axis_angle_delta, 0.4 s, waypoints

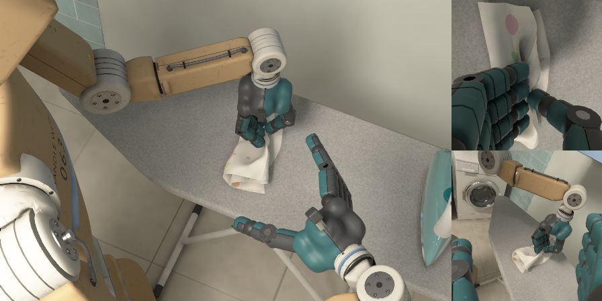R 460 -152 1205, -14 93 -34, 90 26 34, 156, tips 0 -96 181, 43 93 184, 14 93 184, -14 93 184, -43 93 184. L 575 133 948, 8 -4 -100, 85 -52 9, 0, tips 0 15 179, 43 -7 183, 14 -7 183, -14 -7 183, -43 -7 183. Camera 113 -587 2240, 23 46 -86, 92 -38 5

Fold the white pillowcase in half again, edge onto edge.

right position: 0.0 0.0 0.0; rotation: -0.97 0.09 -0.24 0.1; thumb: 0.0 0.0 0.0; index: 0.0 0.0 0.0; middle: 0.0 0.0 0.0; ring: 0.0 0.0 0.0; little: 0.0 0.0 0.0
left position: -0.1 -0.4 -1.2; rotation: 0.47 0.81 -0.34 1.9; gripper: 0.1; thumb: 0.0 -0.7 -0.3; index: 0.0 0.2 -0.1; middle: 0.0 0.3 -0.1; ring: 0.0 0.2 -0.1; little: 0.0 0.2 -0.1
